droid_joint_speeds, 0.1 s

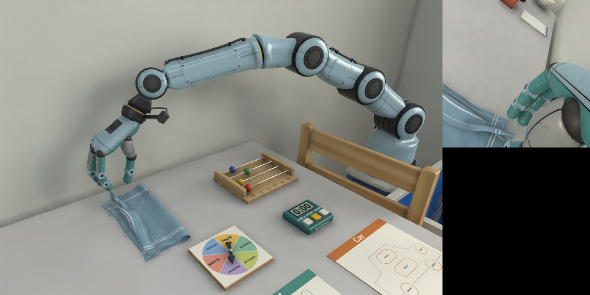R joints -72 55 0 47 16 43 -26, 496 941 809, 0 2 -100, 0 100 2, 31, tips 18 31 149, 25 80 149, 5 80 149, -15 80 145, -33 82 130. Camera -239 1174 1267, 71 -55 -45, -61 -79 1

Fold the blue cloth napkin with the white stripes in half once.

[0.02, -0.26, 0.10, 0.30, 0.07, -0.12, -0.10, 0.73, 0.000, 0.000, 0.000, 0.000, 0.000, 0.000, 0.000, 0.000, 0.000, 0.000, 0.000, 0.000, 0.000, 0.000, 0.000]
